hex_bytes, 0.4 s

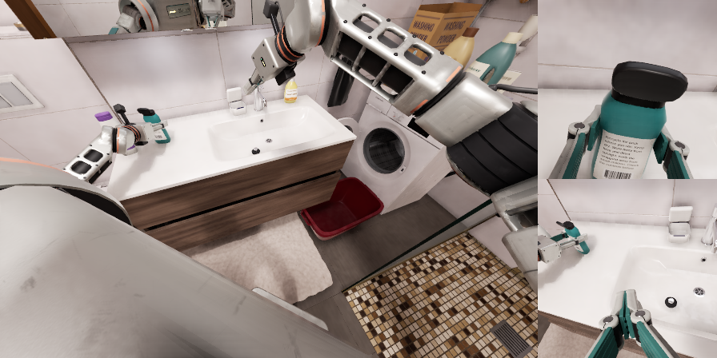R -58 218 547, -54 66 52, 70 0 72, 0. L -503 439 717, -4 35 94, 100 0 4, 57. Head 24 49. Camera 1364, 0 75 66, 100 0 0

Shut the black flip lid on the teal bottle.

800801800800800800FFF89C88C76678E80482CABC800800
